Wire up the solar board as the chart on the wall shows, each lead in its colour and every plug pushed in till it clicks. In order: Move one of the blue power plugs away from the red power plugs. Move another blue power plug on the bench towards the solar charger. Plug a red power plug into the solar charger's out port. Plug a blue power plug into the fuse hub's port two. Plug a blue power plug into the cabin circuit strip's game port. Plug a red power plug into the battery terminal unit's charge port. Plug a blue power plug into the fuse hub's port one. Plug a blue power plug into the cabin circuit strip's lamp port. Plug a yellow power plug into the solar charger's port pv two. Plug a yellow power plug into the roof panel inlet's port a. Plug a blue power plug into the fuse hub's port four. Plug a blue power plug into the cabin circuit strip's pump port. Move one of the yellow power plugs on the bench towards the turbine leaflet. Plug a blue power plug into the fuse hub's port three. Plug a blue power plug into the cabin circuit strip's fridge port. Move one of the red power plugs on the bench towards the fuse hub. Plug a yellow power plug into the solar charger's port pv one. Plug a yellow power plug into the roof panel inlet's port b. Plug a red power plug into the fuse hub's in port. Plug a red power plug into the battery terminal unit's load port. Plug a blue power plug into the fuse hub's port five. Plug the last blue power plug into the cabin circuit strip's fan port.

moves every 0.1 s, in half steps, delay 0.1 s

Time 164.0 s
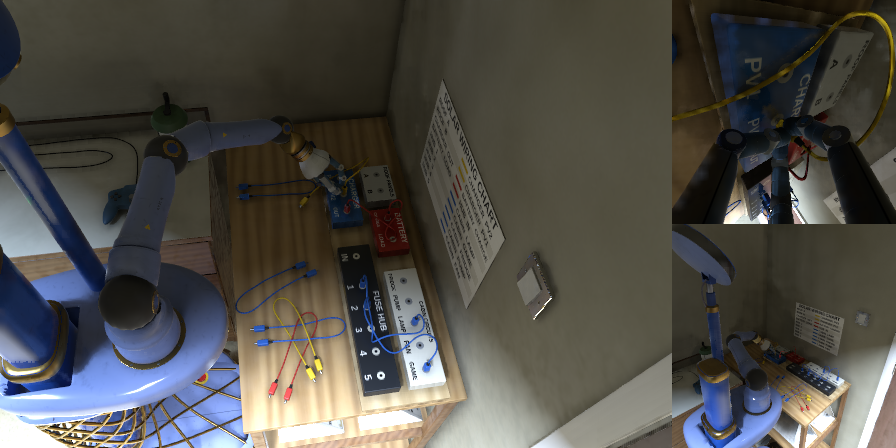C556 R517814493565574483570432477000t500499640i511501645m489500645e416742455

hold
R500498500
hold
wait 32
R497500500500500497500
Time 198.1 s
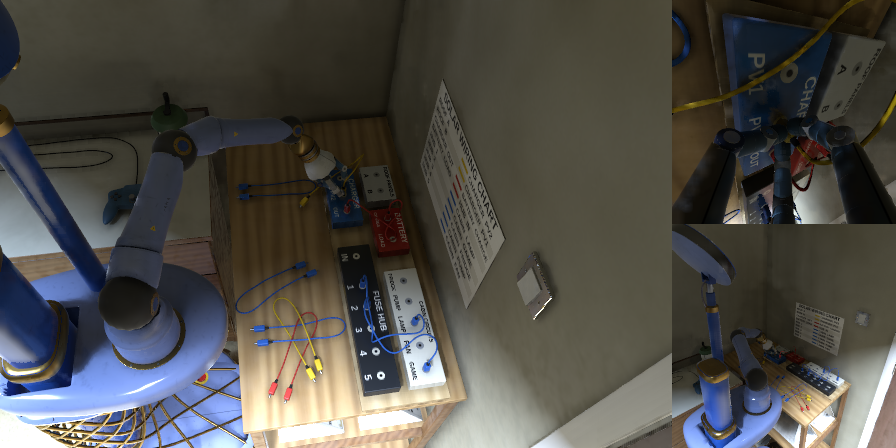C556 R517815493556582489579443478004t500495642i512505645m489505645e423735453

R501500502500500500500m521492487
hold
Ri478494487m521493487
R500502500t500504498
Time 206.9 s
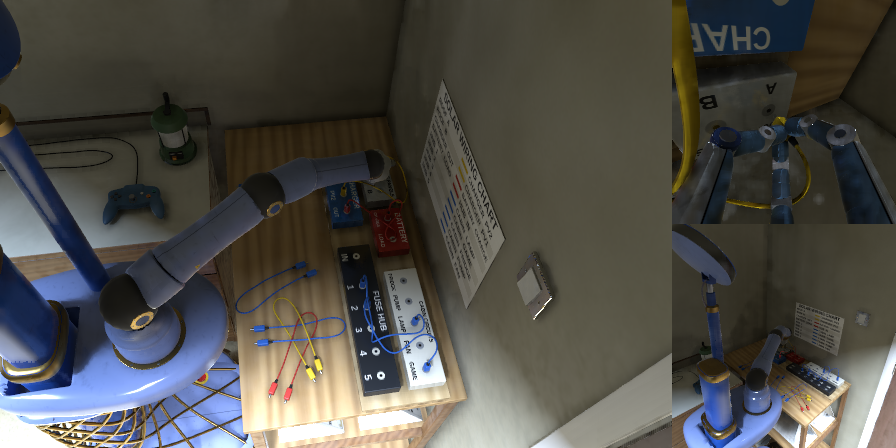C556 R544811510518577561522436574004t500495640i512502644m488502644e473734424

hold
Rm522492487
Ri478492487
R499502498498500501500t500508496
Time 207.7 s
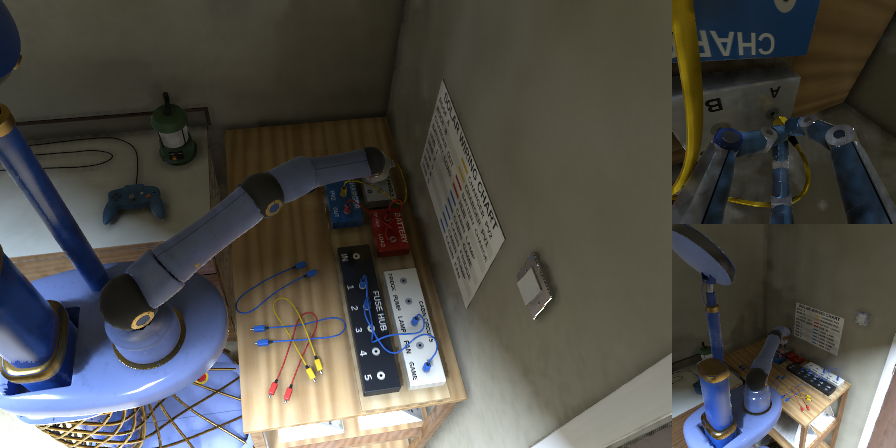C556 R543812510516580558524440577003t500496641i512503644m488502644e472736426

R500508500m523491485
R500508500
R499508498
R500510500
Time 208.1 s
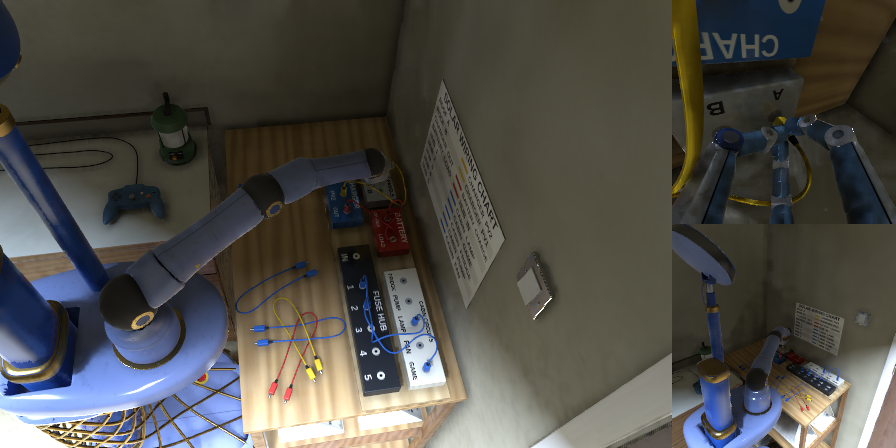C556 R543813509516580558523440577003t500496641i512502645m488502645e473737426

R500512500
R498514501
R498516501
R498518501
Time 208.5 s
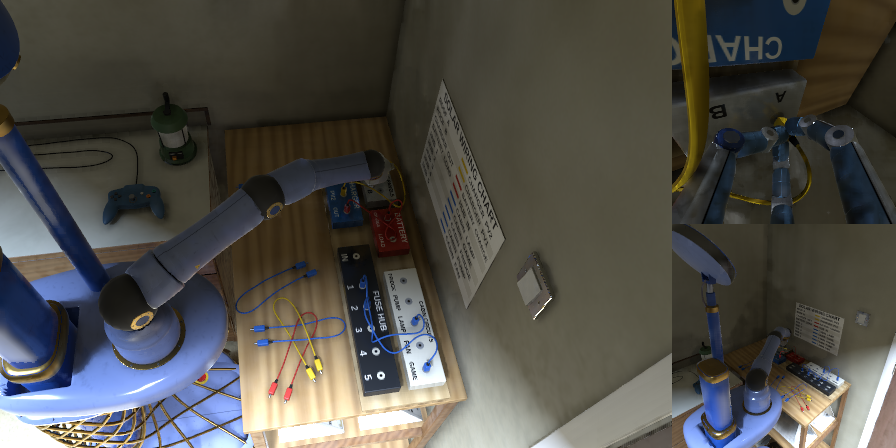C556 R543815509516580558523440576002t500497641i512503645m488503645e473738425

R500520500
R500518500
hold
hold
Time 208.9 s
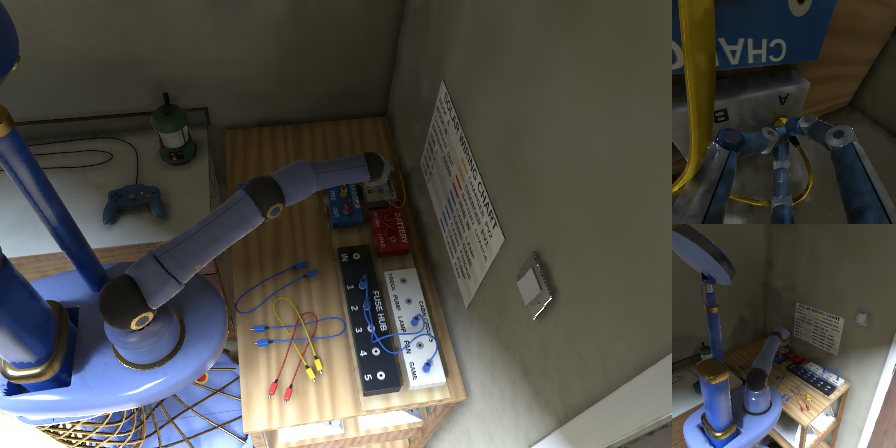C556 R543816509517580558523439576002t500498640i512503645m488503645e473738425

hold
R501502502500500500500
hold
hold
hold
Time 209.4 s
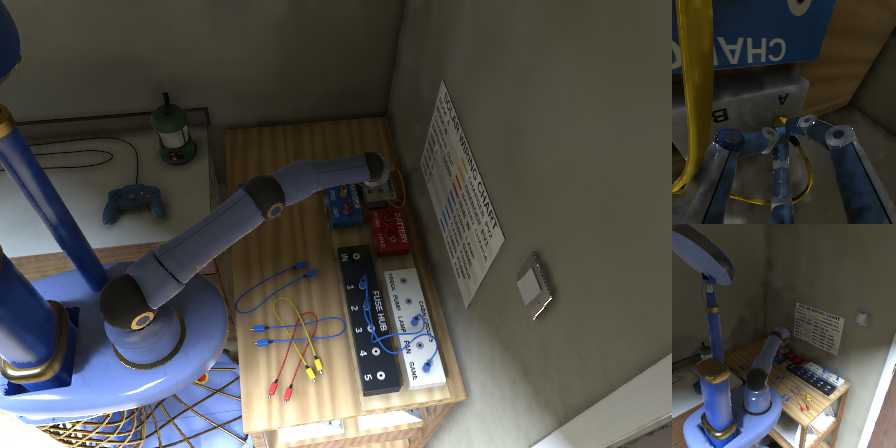C556 R543816509517579558523439576002t500497641i512503645m488502645e473738425

R500500500
hold
hold
hold
R500500500
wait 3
R500508500500498500500t500507496
R500510500497498500500t500500499i484495490m516495490
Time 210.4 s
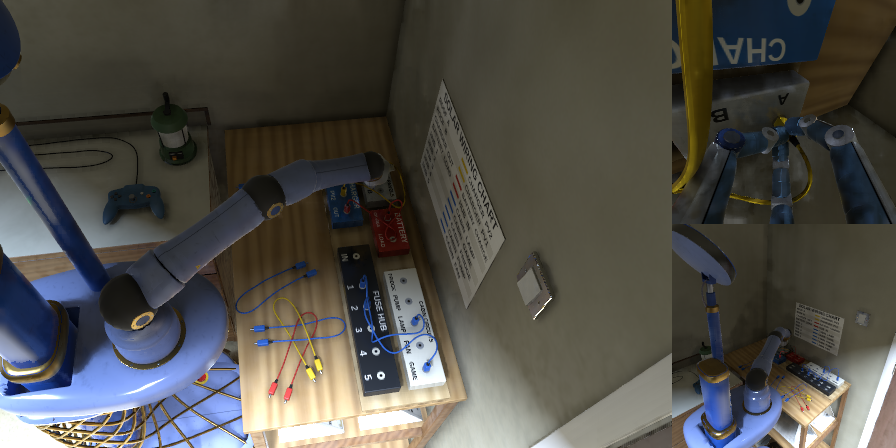C556 R543815509516580558523439576002t500497641i512503645m488502645e473738425

R498492497t500483504i503506499m497506499
R493466490t500470506i520515502m480515502
R487430478499498496500t500467505i523517502m477517502
R477410465495492489500t500478502i520513502m480514502
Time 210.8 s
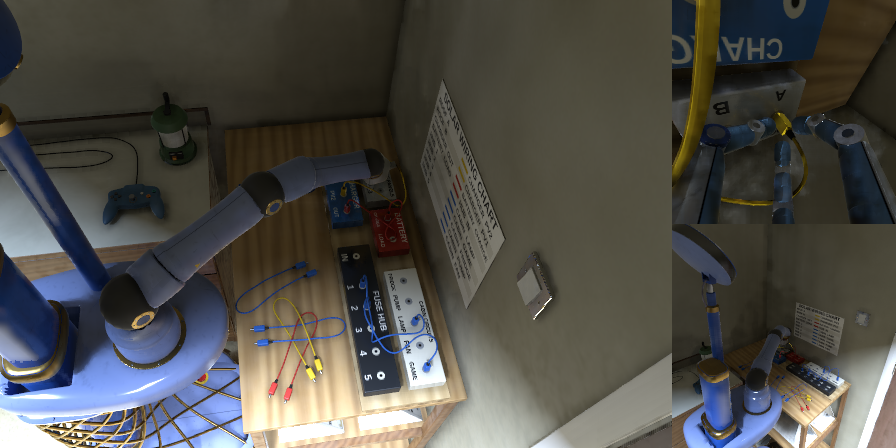C556 R543811508517580557522440577033t500475646i522512646m478511646e473734425

R469404449487480478500i509506500m490507500
R459406436480470465500
R447424425476464459500m498502500
R439448421470460458500t500499500m499501500
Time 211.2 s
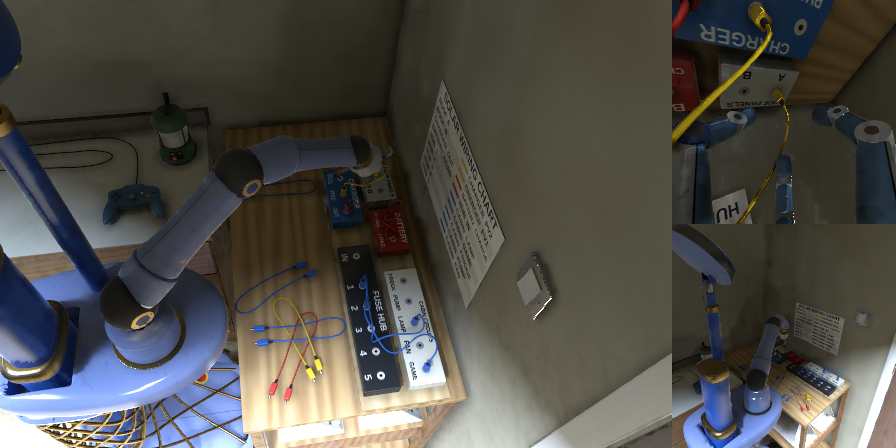C556 R535791496525581553497446584065t500460647i535521646m464521646e464709418

R439466421467460457500m501500500
R437478422466460458500m501499500
R440486425464458459500
R442492428462458461500
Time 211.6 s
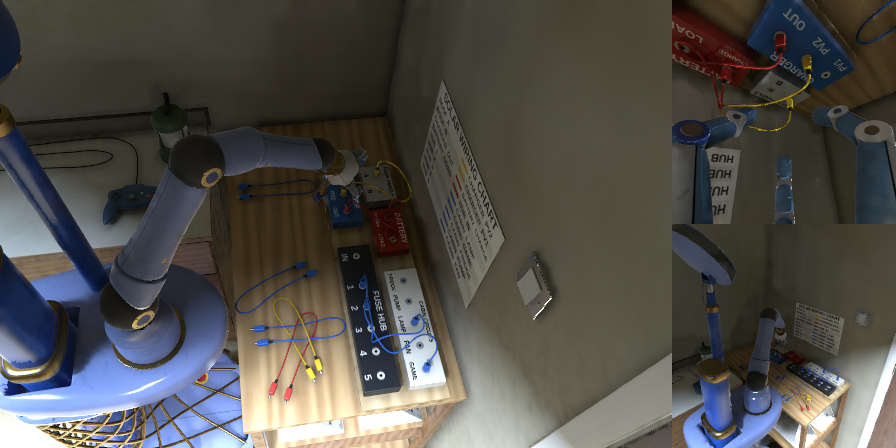C556 R520784476538582543452478585066t500459647i535521646m464521646e446686406

R440498430461460462500
R440502430459460463500
R441506431457460464500
R443512430456462465500
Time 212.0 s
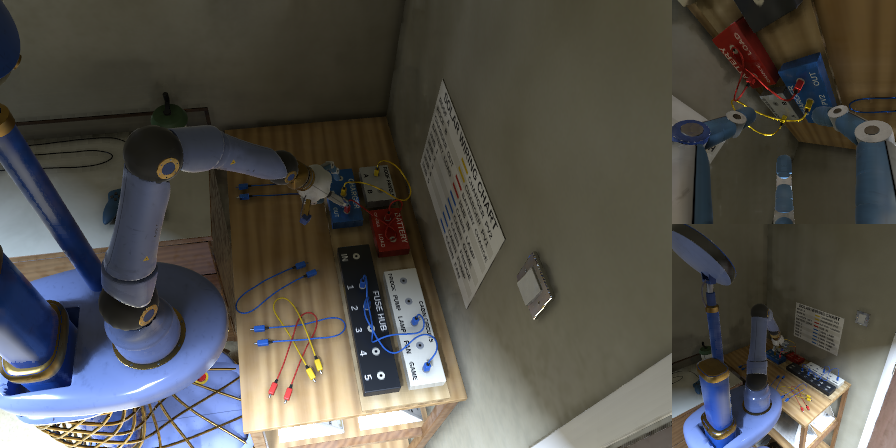C556 R508784460550580533427518566066t500459647i535521646m465520646e429679404

R440520430454462466500
R441530431454462469500
R446550438454464469500
R455568446452464470500e405566604
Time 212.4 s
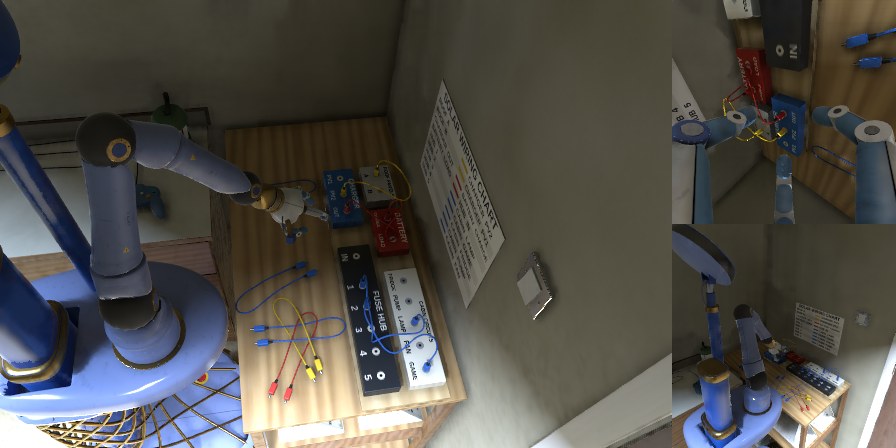C556 R496791445560576523421553532066t500459647i535521646m465520646e408682414

R466586463453466472500e420600623
R479600473455472475500e434628628
R484596482465478481500e449630605
R488580486475484489500e463612573
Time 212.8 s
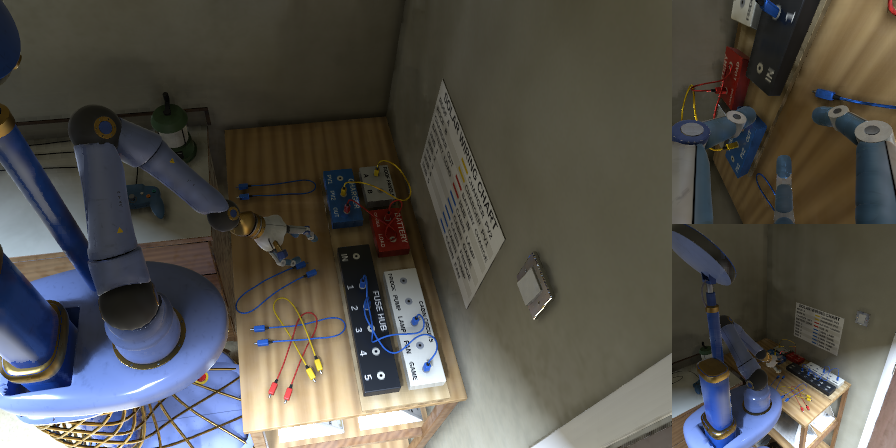C556 R491811438570570514430571495066t500459647i535521646m465520646e393706439

R493560490487492495500e479582547
R495542493
R498522497
hold
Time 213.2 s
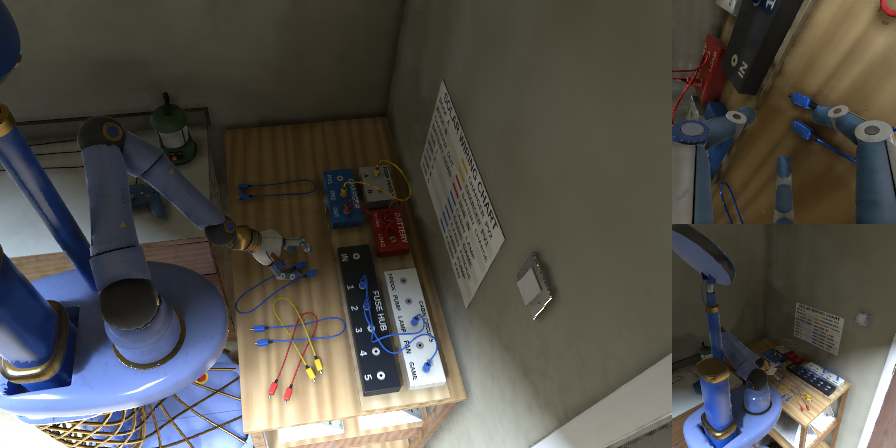C556 R490820437571569513432572488066t500459647i535521646m465520646e390719446

R500500500500498500500
hold
hold
R500500500t500503500i498499500m502499500
R500502500500502500500t500508500i493496500m507496500
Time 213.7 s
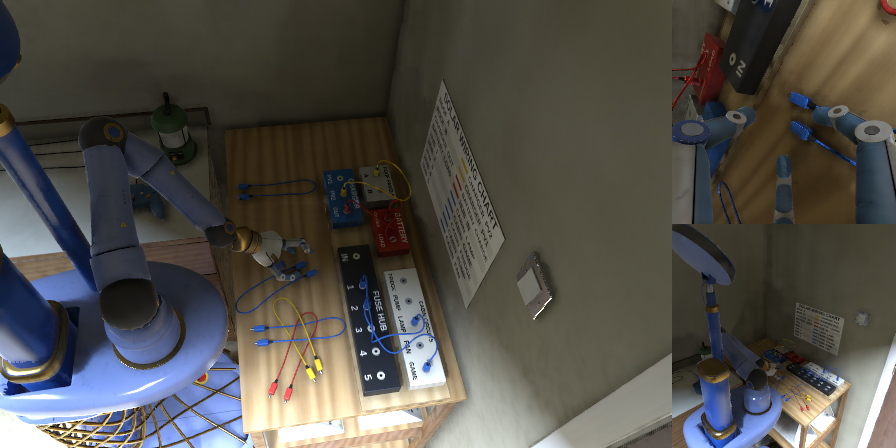C556 R490820437571569513432572488066t500459647i535521646m465520646e391720446

R502506499t500512500i490494500m510494500
R502510499500502500500t500512500i490494500m510494500
R502514499t500512500i490494500m510494500
R500516500t500502499i498499499m502499499
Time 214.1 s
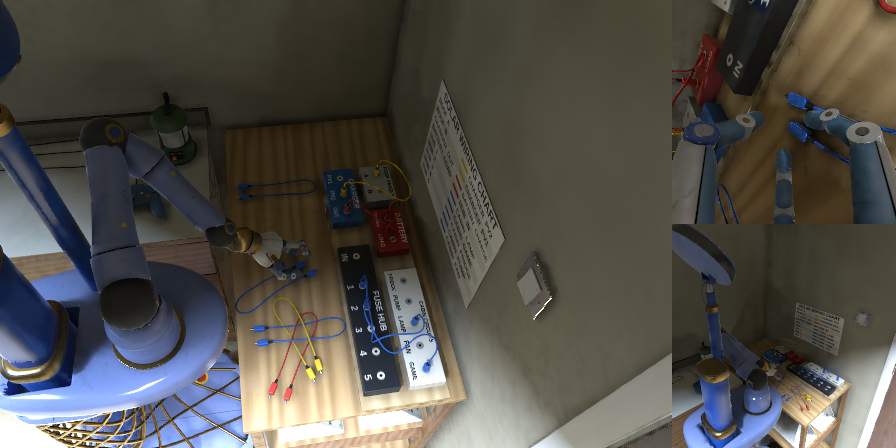C556 R490822436571569512432572488041t500473647i525515647m475515647e391722447

R500518500t500508497i489494496m511494496
R500520500t500504500i497498500m503498500
R500518500t500502501
R500512500
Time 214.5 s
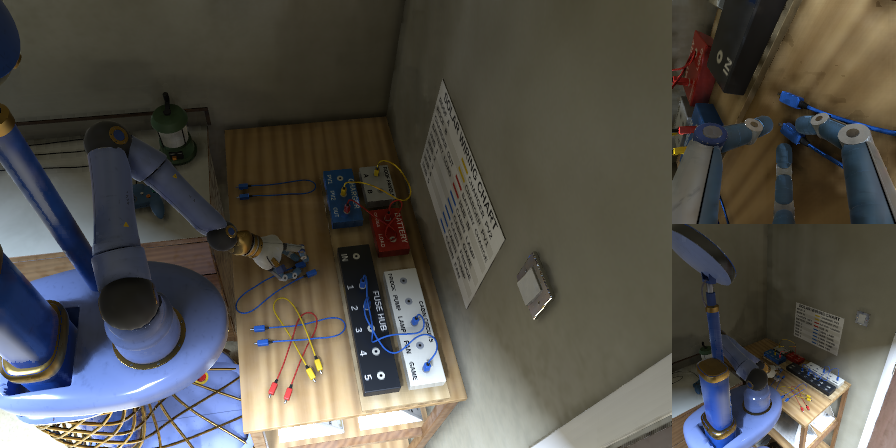C556 R490826437571569512432572489025t500480646i518511645m482511645e391727449

R500506500t500506498i491495497m509495497
Rt500501500i499499500m501499500
Rt500503499i496498498m504498498
Rt500497502i503502502m497502502
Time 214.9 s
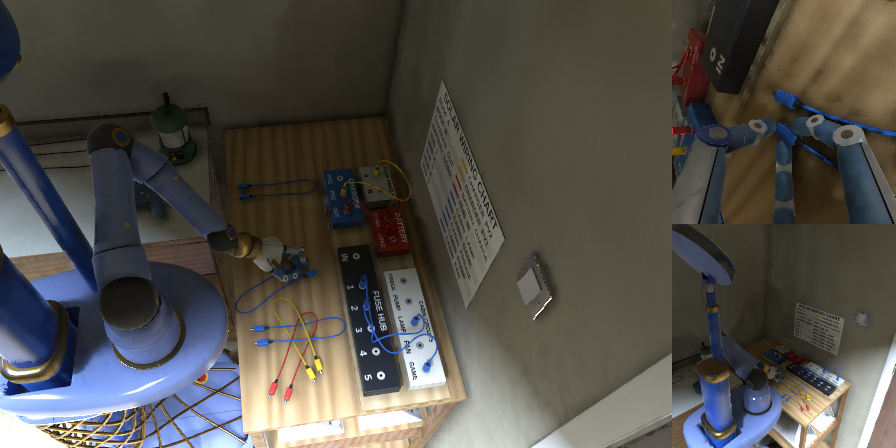C556 R490827437571569512432572489019t500482645i515509645m485508645e391728450

Rt500500501i500500501m500500501
R500504500t500503501i496497502m504498502
R500508500t500505500i497498501m503498501
Rt500505500i496498500m504498500
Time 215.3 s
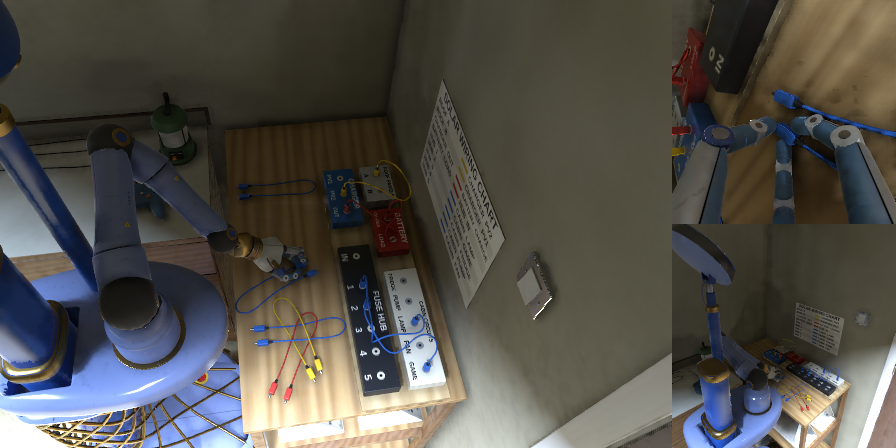C556 R490828437571569512432572489017t500483647i515507647m485507647e391728450

Rt500505500i500502500m500502500
R502502499t500502499i495500498m505500498
R502500499t500506496i488495494m512495494
R502492499t500511493i481491489m519491489
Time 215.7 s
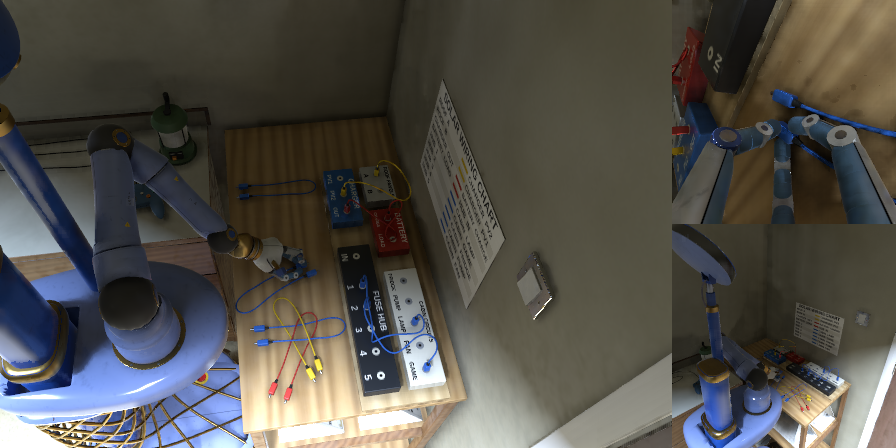C556 R490828437571569512432572488010t500489645i513505646m487505646e391728450

R500482500t500514491i477489485m523489485
R500472500t500512493i476490484m525490484
R500462500i475490483m525490483
R502458499t500509495m526490483
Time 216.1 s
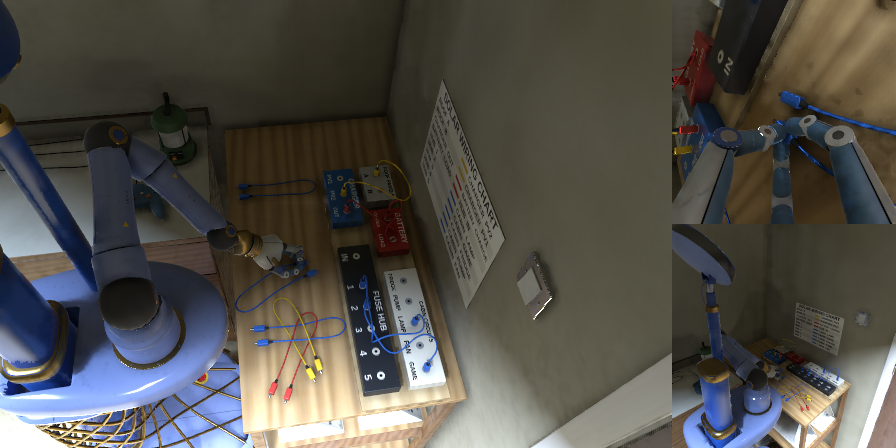C556 R490823437571569512432572488005t500494642i512503645m488503645e391722447

R500460500
R500476500
R502492499499502498500t500508496m526491483
hold
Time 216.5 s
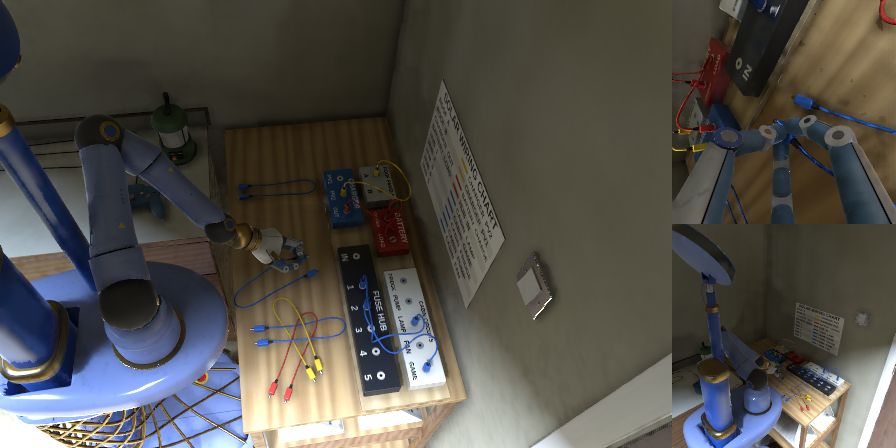C556 R490817436571569512432572489005t500494642i512503645m488503645e390716445

hold
Rt500507496i475491483m526492483
R500498497
R508484484505502504500i475492484
R521470468511506509500
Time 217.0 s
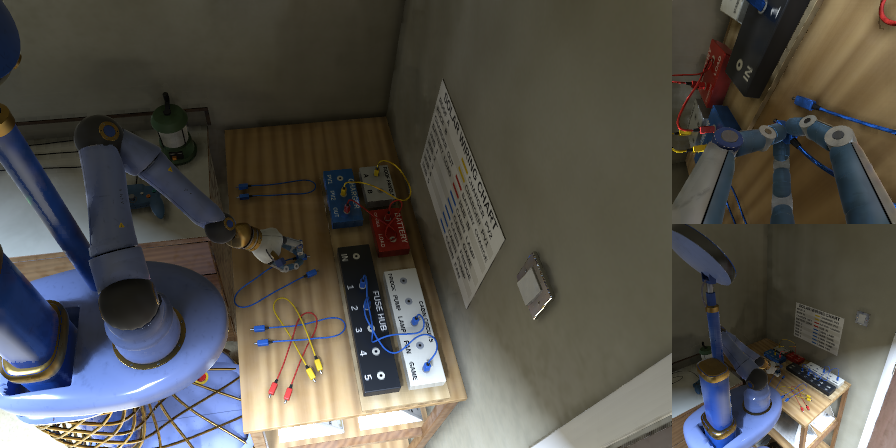C556 R490817436572569511432573489005t500494642i512503645m488504645e390717445

R539462448521512519500t500506497m526493483
R549462434532520528500
R553466426538528537500
R551470427542530542500t500505497i475493484m526494484e653396335
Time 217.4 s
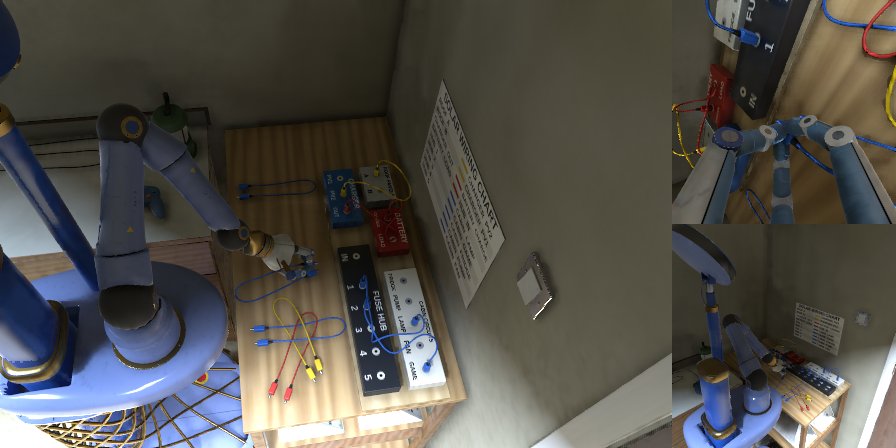C556 R497810426563576516423563506005t500494642i512504645m488504645e412698434

R549472434540530543500m525494484e618430341
R547478438536530543500t500504498i475494485e588460362
R545482439533532543500i475494484e569484397
R544486437531534547500m526494484
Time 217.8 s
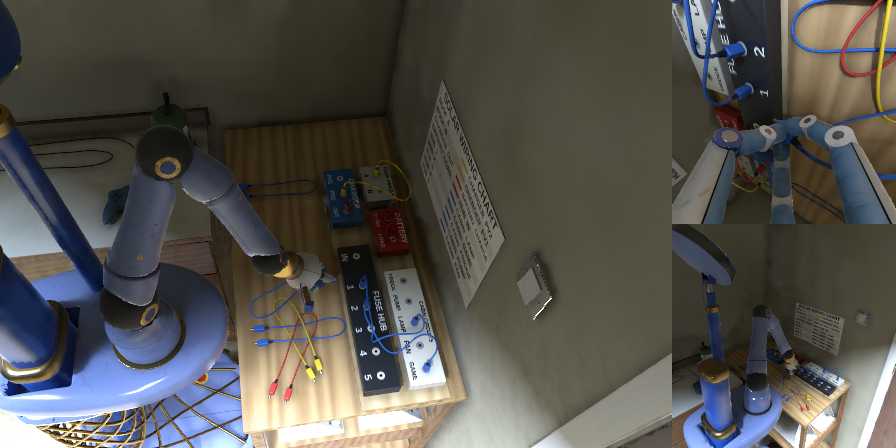C556 R508805411541586530414526543004t500494642i512504645m488504645e442681398

R539492438527534549500
R539494438524534551500t500503499i475494485
R541494437524534554500
R543494436522536555500t500502499m526495484
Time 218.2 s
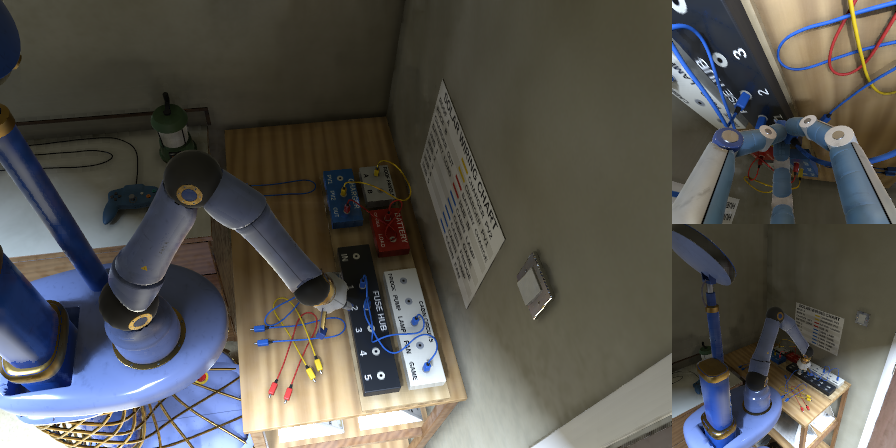C556 R516803400521590539424490564004t500494642i512504645m488504645e452686394

R546496433519536555500i475495485
R547496432517534554500
R553498426514534554500t500501499
R557502421511532554500t500501500
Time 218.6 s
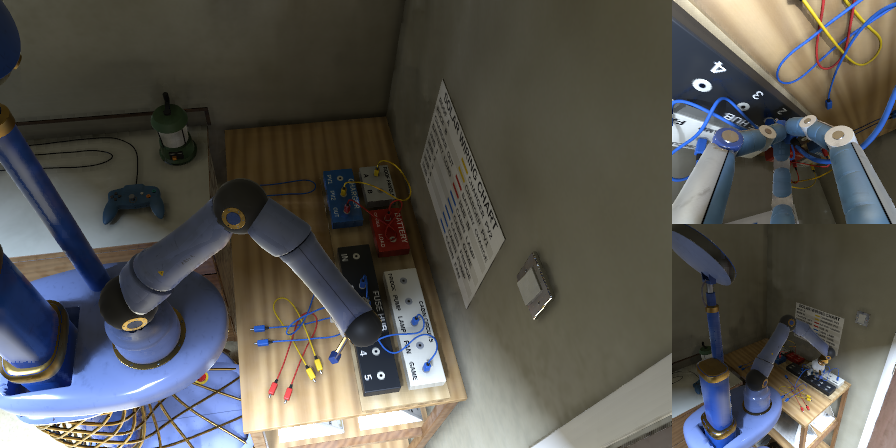C556 R526801384493586551460451578005t500494642i512504645m488504645e476705386

R546522433507524541500
R534546454505514524500i474495484
R520552476504506509500
R509546491t500501500
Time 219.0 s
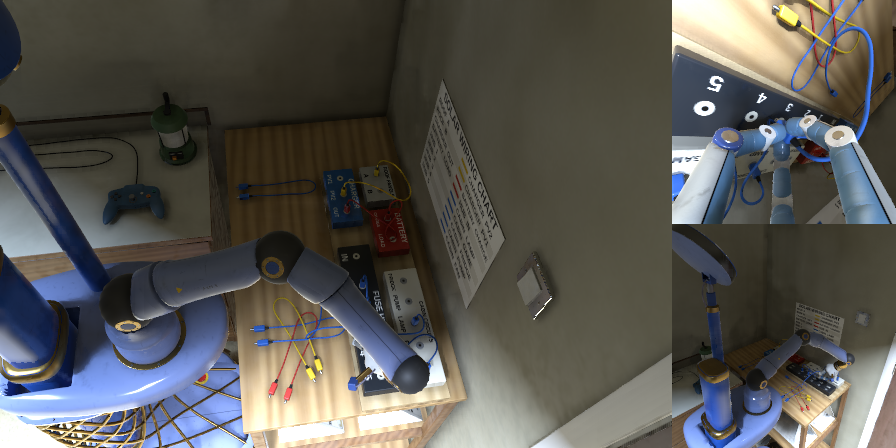C556 R535807371478580556487441579005t500494643i512504645m488504645e488723375

R507530503i475496485
R511510509499502498500t500500501m526496484
R516502513t500499500
R516500513m525496485
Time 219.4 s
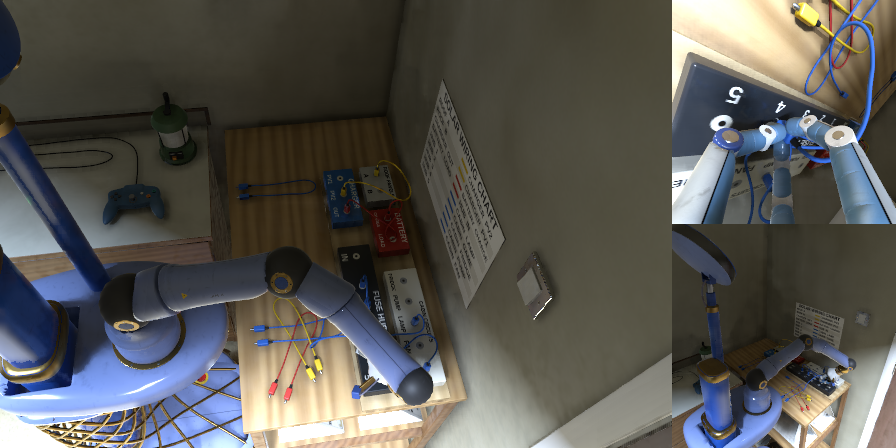C556 R536812371478580557488440579005t500494643i512504645m488504645e489726374

R511498509t500499501i476497486
Rt500500501i475496485m526496484
Rt500501500i474496484m527496483
R500500500i474496485m526496484
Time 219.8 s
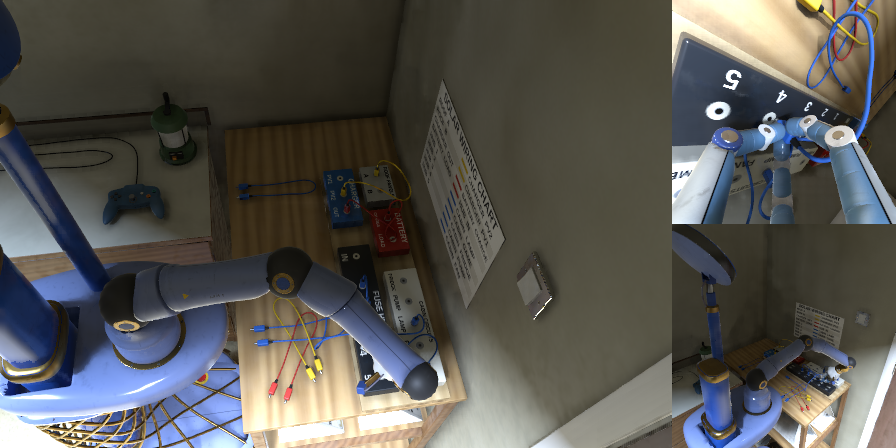C556 R539812373479580556488440579006t500493644i512504645m488504645e489727375

R502500499t500499500i475497485
R503500498i475497486m525497485
R507500495497500500500
R505502497496500498500i474496485m526496484
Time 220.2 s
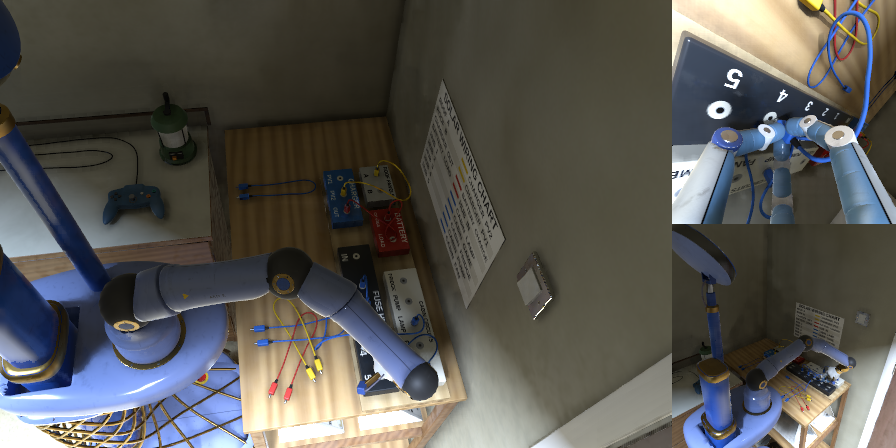C556 R539812372479580556488441580006t500492644i512504645m488504645e490727374

R502506499497500500500t500501500i474496484
R500506500m527496483
R500506500
R500508500
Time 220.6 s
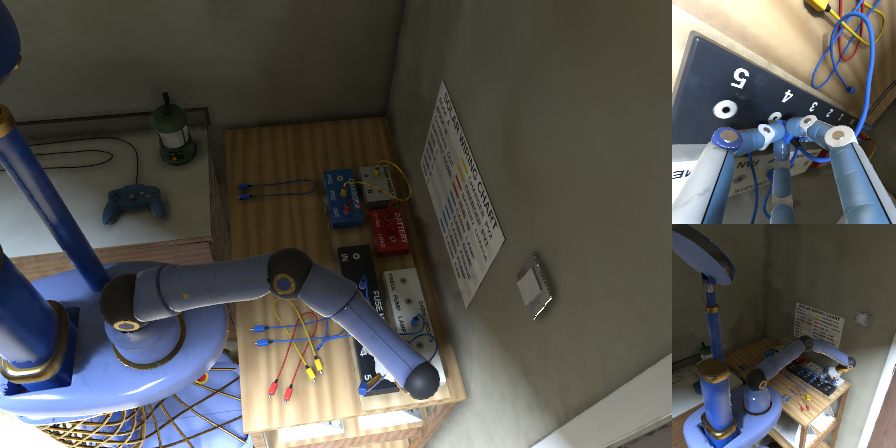C556 R540813372479581555487442581006t500492644i512504645m488504645e490728375

R500510500m526496484
R502510499
R500512500t500510494i479491488m521491488
R500514500
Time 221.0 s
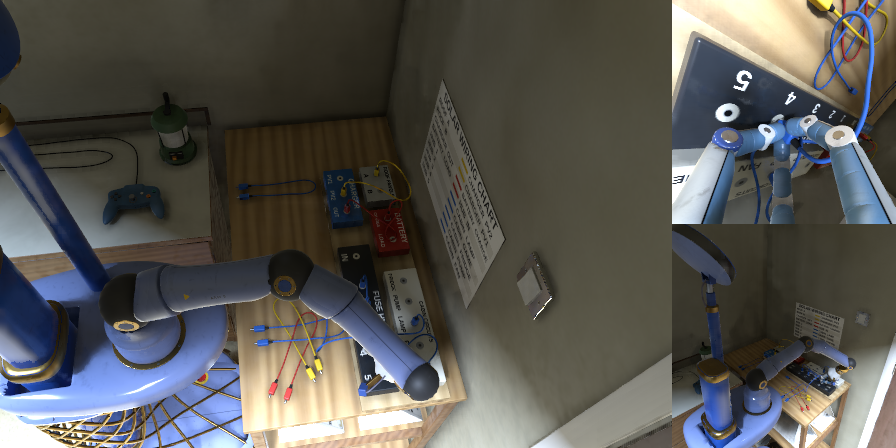C556 R540815372479581555487442580005t500493644i512504645m488504645e490729374

R500514500
R498516501t500507496
R498516501
R498514501m520490488
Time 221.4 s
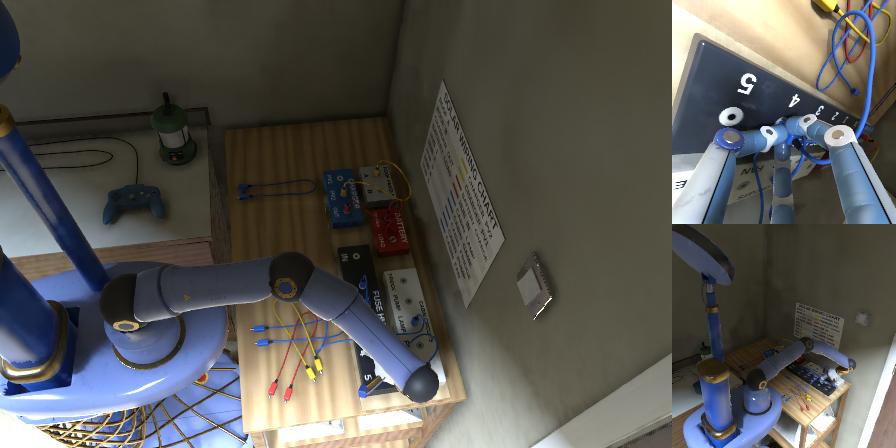C556 R540816372479581555487442580003t500496642i512502645m488505645e491730374

Rt500505497m520490488
Ri479493488
Rt500504498
Ri480493489m519491489
R500500500500500500500
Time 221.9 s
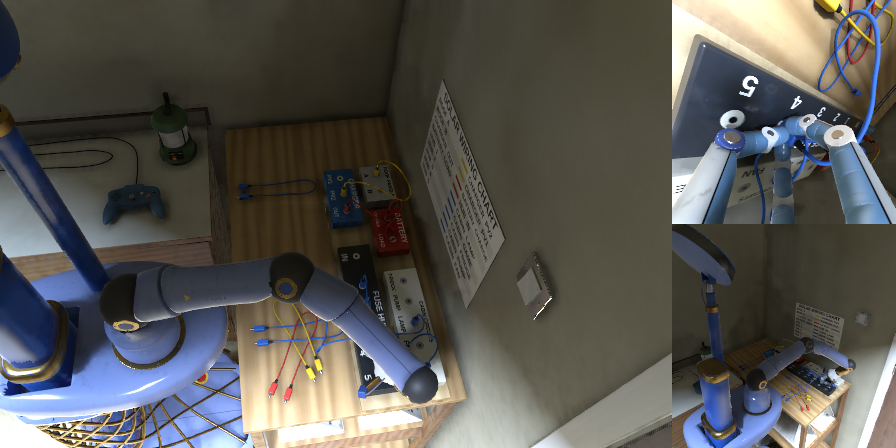C556 R540817372479581555487442580003t500497641i512502645m488505645e491730374

hold
hold
Ri479493488m520491488
R500500500
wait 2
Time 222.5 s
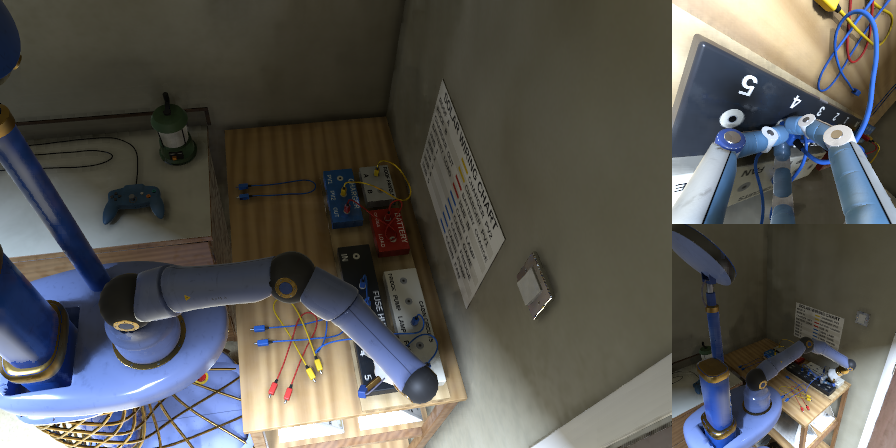C556 R540817372479581555487442580003t500497642i512502646m488504646e491730374

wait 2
R500506500500498500500t500503498i482493490m518492490
Rt500496501i490498495m510497495
R498488501t500487504i501504499m499503499
R498464501494500499500t500484505i506507501m494506501
R497434502481496491500t500487504i506508501m494506501
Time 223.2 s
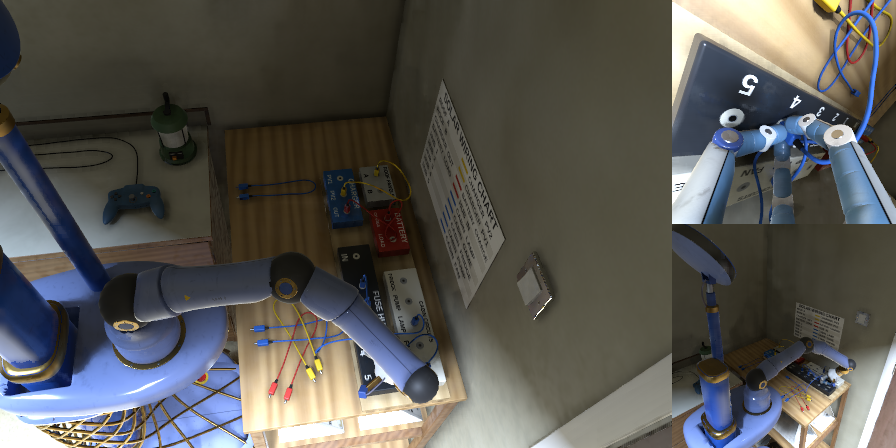C556 R540816372479581555487442580007t500492643i513502646m487505646e490730374

R496418505468490483500i504507501m495505501
R496420508463478475500i501503500m498502500
R494428509462464471500i500501500
R488438518464454474500m501499500
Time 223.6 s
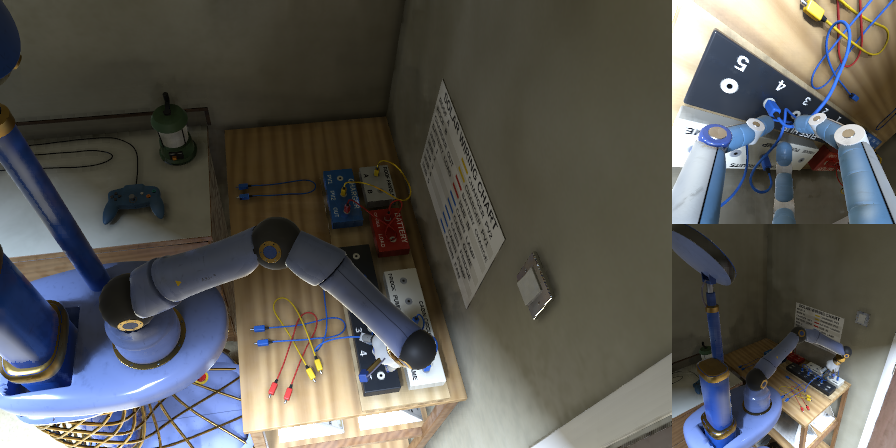C556 R540801372486592537474461588026t500479647i518511646m482511646e482714386

R482448530468448476500
R476468542476444480500
R471484550485440486500
R471498552497436490500
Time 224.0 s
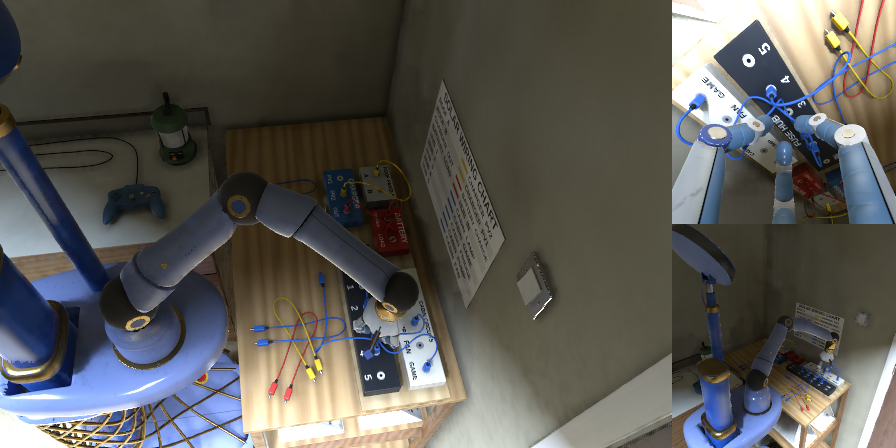C556 R536790377496599512437488577025t500479647i518510646m483510646e468700399

R471506550507436493500
R474510546511438492500
R475512545513438491500
R476514542517440490500
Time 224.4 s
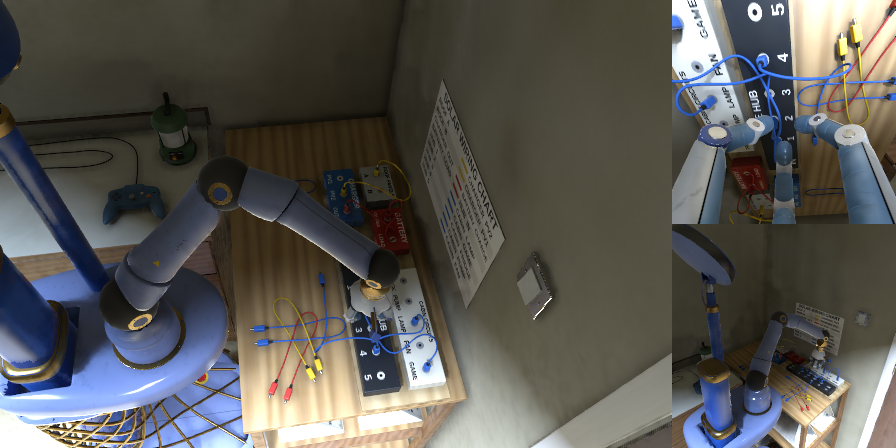C556 R530791388498599513408493539025t500479647i518510646m483510646e461694400

R476516539519440489500
R478518538521440485500
R476518539522442482500
R478518538521444481500
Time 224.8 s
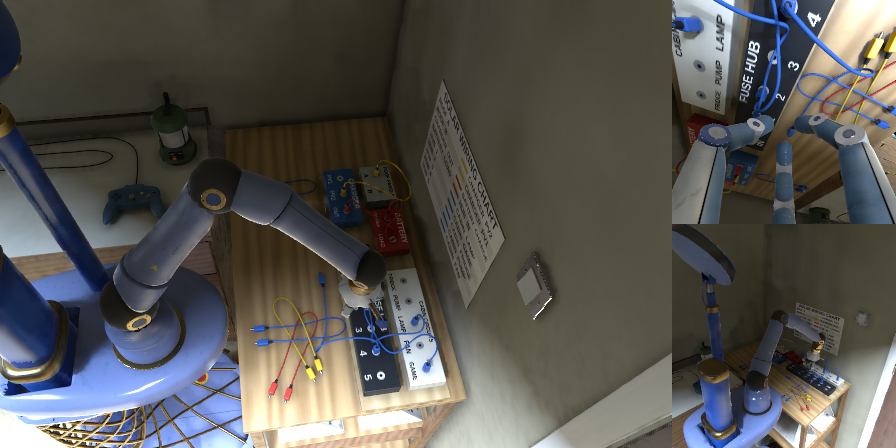C556 R524795397498597526400500493025t500479647i518510646m483510646e459690396

R478518538521444478500
R476520539523444477500
R476520539523444474500
R478520538524446471500
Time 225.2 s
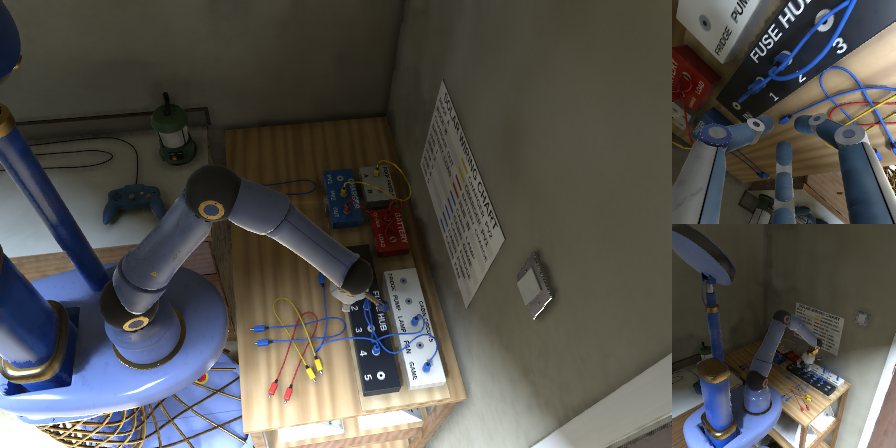C556 R519800408499591542417523449025t500479647i518510646m483510646e459689389

R476522539522448469500
R474526540523450467500
R474528543525452465500
R475534545523452464500
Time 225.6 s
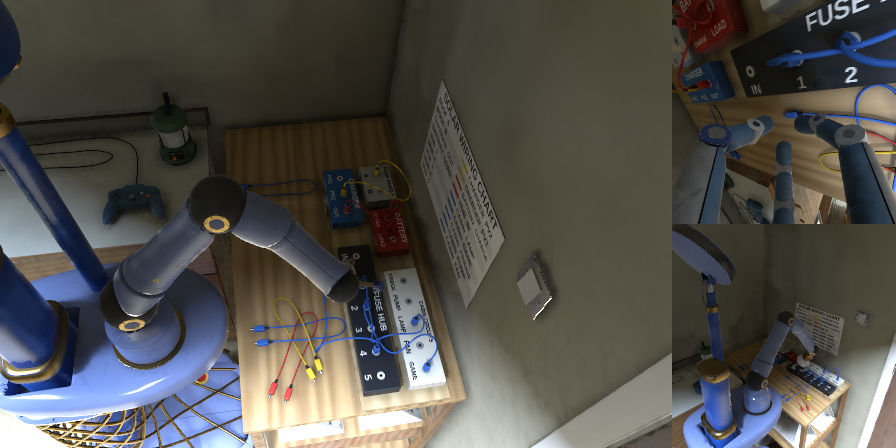C556 R514804416501584555445546430025t500479647i518510646m483510646e461689385

R474542543525454463500
R478552535523460464500
R484560526519468467500
R492556516511480480500
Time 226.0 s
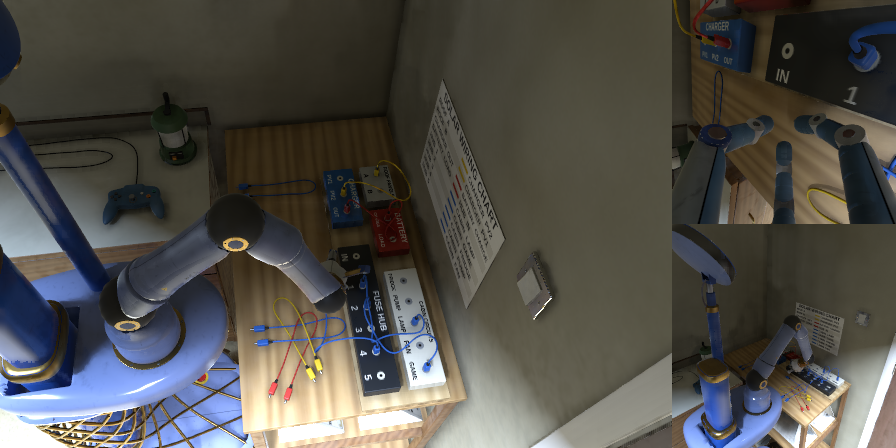C556 R508815426501572570490569429025t500479647i518510646m483510646e472699378

R495542506504492492500
R498522501
hold
hold
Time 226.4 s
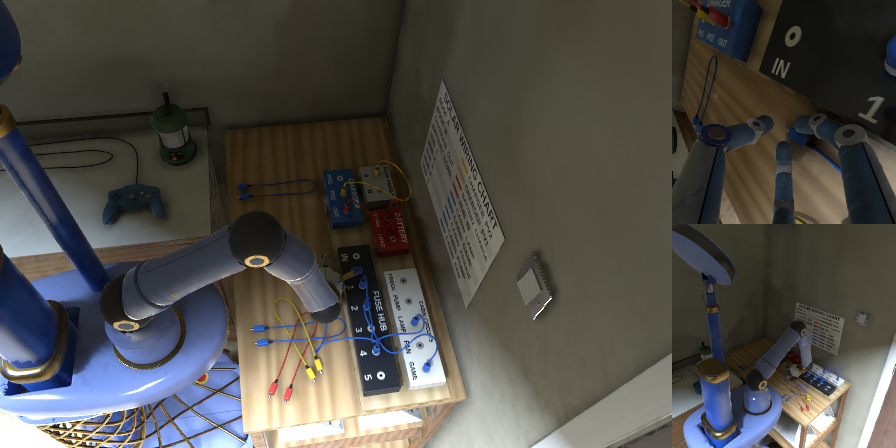C556 R507822427501569572499572431025t500479647i518510646m483510646e476703378

R500500500
hold
R497502500
R496502498502500499500e501502504
R496504498
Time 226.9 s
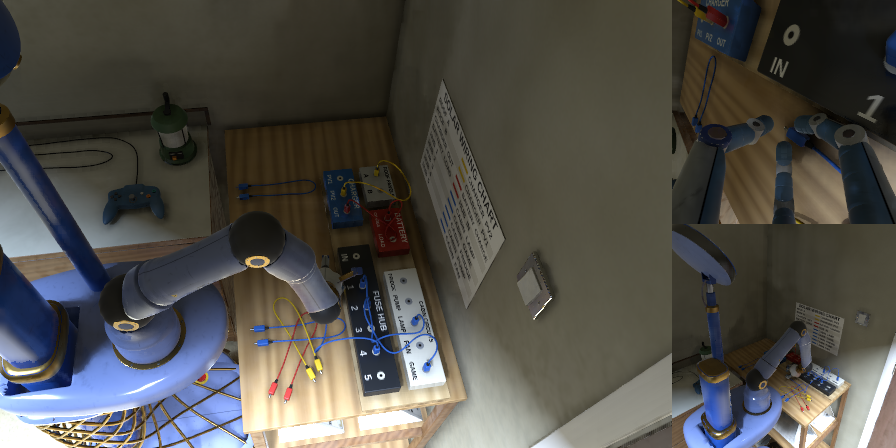C556 R507822427501569572499572431025t500479647i518510646m483510646e476703378

R496506498500498500500
R497508500
R497510500
R497510500
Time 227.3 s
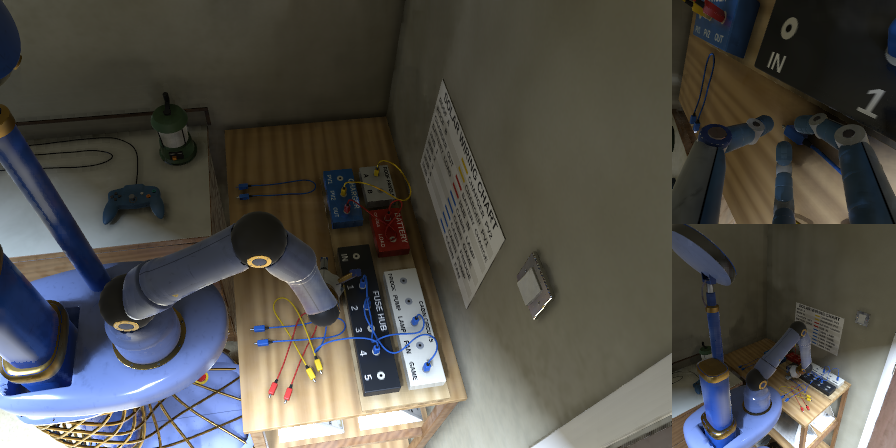C556 R506824427501569572500572431025t500479647i518510646m483510646e477705378

R499510498
R500512500
R500512500
R500510500
